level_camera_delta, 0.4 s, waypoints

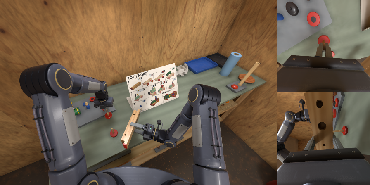R -36 641 329, -95 -1 32, -1 100 -1, 56. L -217 659 462, 0 100 0, 100 0 -6, 8. Base. Camera 770, 0 72 69, 100 0 0

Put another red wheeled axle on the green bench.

R499499500499500500490 L584511515501500500492 B500500499
